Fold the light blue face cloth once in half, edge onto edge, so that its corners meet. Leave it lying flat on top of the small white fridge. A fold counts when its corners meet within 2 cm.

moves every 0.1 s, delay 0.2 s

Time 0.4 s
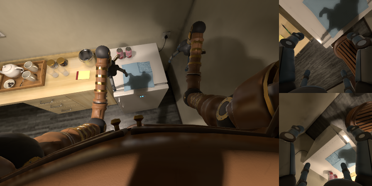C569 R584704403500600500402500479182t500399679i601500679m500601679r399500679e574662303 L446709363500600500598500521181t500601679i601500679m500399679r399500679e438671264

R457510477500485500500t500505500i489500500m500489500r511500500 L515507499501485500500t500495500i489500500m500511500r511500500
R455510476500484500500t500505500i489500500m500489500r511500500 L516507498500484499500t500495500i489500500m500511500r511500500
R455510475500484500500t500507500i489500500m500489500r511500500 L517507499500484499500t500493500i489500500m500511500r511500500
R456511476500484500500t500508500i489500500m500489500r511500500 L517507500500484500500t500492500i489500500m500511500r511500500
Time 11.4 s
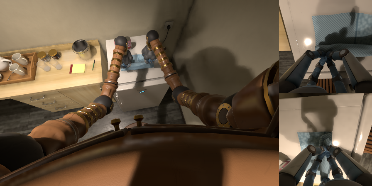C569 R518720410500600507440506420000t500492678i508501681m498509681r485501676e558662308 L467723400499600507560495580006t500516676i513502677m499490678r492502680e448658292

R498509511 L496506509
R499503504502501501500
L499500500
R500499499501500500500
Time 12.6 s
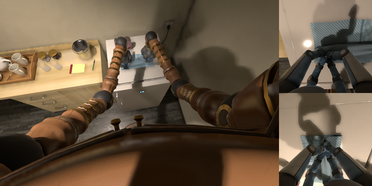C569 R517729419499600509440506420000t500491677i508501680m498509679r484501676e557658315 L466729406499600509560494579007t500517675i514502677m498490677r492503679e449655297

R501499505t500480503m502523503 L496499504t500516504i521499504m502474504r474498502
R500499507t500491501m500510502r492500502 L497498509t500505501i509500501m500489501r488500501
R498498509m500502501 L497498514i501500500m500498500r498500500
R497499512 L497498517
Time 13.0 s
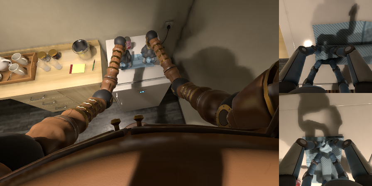C569 R518729421499600509440506420046t500467678i531500679m500533678r467500678e557657317 L464730408499600509560494580048t500535679i534500679m500467678r467500678e448654298

R497498514r501500500 L497499518t500495498i494500498m500505498r504500498
R497498513 L496499518t500490496i488500495m500511495r511500495
R497498513 L496498517t500501500i500500501m500500501r500500501
R497498512 L496497517t500504501i504500502
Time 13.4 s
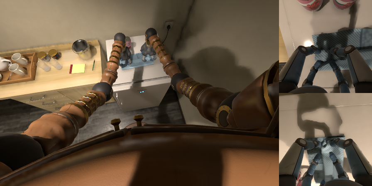C569 R517729427499600509440506420051t500465679i535500679m500535679r465500679e555653323 L463730416499600508560494580047t500533678i533500678m500466678r466500677e449648306

R498497512 L497497517t500506502
R498496513 L497495516m500498501
R497493515 L497493515
R497490513 L497490512
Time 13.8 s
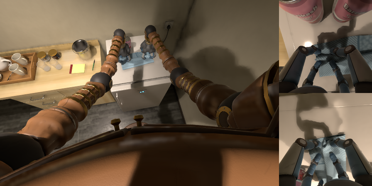C569 R516729433499600508440506420051t500465679i535500679m500535679r465500679e554648329 L462729424499600508560494580049t500534678i533500679m500466679r466500679e449639315

R498487509 L498487508
R499485504 L498485504
R499487500 L499486500
R500492499 L499492497
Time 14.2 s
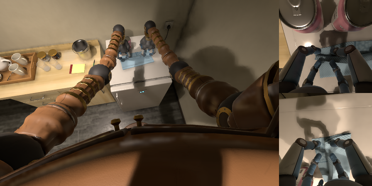C569 R515725439499600509440506420051t500465679i535500679m500535679r465500679e552642334 L461725430499600508560494580050t500535678i534500679m500466679r466500679e449632322

hold
hold
R499499499
L499498498
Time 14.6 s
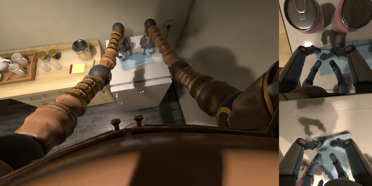C569 R515722439499600509440507420051t500465679i535500679m500535679r465500679e552642335 L461723431499600509560494580050t500535678i534500679m500466679r466500679e449632322

hold
R499497497
R499497497
hold
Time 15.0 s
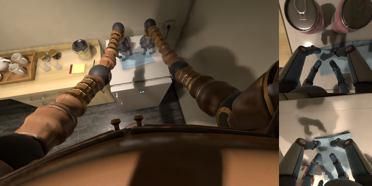C569 R515722439499600509440506420051t500465679i535500679m500535679r465500679e552642335 L461722430499600509560494580050t500535678i534500679m500466679r466500679e449632321

hold
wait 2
R500493497 L499493498
R500485496 L499486496
R500475494 L499475493
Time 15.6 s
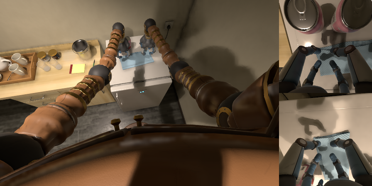C569 R515722439499600509440506420051t500465679i535500679m500535679r465500679e552642334 L461723430499600509560494580050t500535678i534500679m500466679r466500679e449632321

R500468489 L499467489
R502465481 L496465481e494516487
R503466474 L493467472
R503470469 L491470466
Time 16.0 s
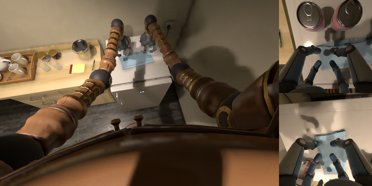C569 R515712436499600509440507420051t500465679i535500679m500535679r466500679e555645332 L461713428499600509560493580050t500535678i534500679m500466679r466500679e449637317

R504472467 L490472464
R504475467 L490475465
R504477471 L491478469
R502483478 L493484477
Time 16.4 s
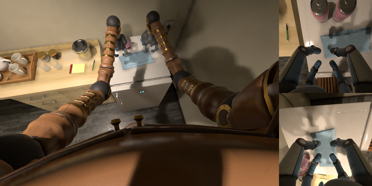C569 R517698424499599510440507421051t500465679i535500679m500535679r466500679e558652323 L458698415499599510560493579050t500535678i534500679m500466679r466500679e446649305

R501490486 L495490486
R500495493 L497496493
hold
L500499499
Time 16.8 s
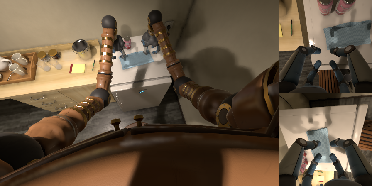C569 R518691416499599510440507420051t500465679i535500679m500535679r466500679e560656319 L455691406499599510560493579050t500535678i534500679m500466679r466500679e445654300

hold
hold
hold
L499498498
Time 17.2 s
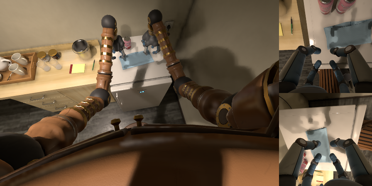C569 R519690414499600509440507420051t500465679i535500679m500535679r466500679e560656318 L455691404499600509560494580050t500535678i534500679m500466679r466500679e445654299

hold
hold
hold
hold
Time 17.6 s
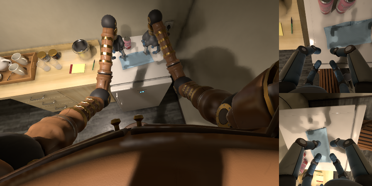C569 R519690415499600509440506420051t500465679i535500679m500535679r466500679e560656318 L455691404499600509560494580050t500535678i534500679m500466679r466500679e445654299

hold
hold
hold
hold
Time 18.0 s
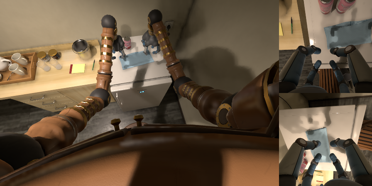C569 R519690415499600509440506420051t500465679i535500679m500535679r466500679e560656318 L455691404499600509560494580050t500535678i534500679m500466679r466500679e445654299

hold
hold
hold
hold
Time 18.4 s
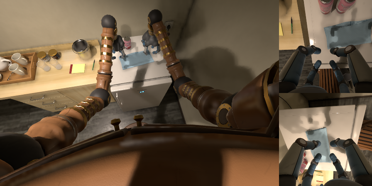C569 R519690415499600509440506420051t500465679i535500679m500535679r466500679e560656318 L455691404499600509560494580050t500535678i534500679m500466679r466500679e445654299

done
